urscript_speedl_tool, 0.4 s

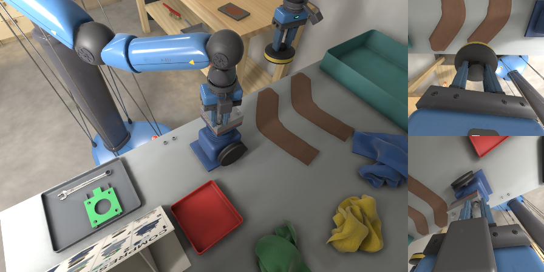R 41 510 408, -1 100 0, -97 -1 -22, 23. L 267 482 715, 0 100 0, -93 0 -37, 36. Base. Camera 1589, 0 82 57, 100 0 0

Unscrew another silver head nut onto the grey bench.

speedl(in_tool([0.000, 0.001, 0.000, 0.01, -0.01, 2.21]), a=5) # right
rq_move(192) # right
speedl(in_tool([0.000, 0.000, 0.000, 0.00, 0.00, 0.00]), a=5) # left
rq_move(255) # left
set_base([0.000, 0.000, 0.000])
